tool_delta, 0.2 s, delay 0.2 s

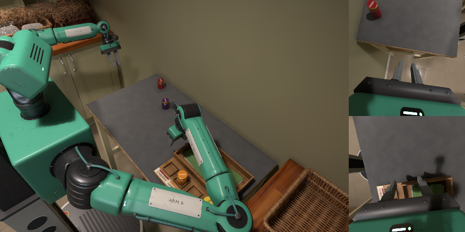R 28 767 623, -19 96 20, 76 1 66, 58. L -331 735 1173, 28 90 -33, -77 0 -64, 22. Base. Camera 863, 2 71 71, 100 -3 0

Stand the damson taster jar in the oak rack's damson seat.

R579549523500495500504 L500500500500500500500 B500500500
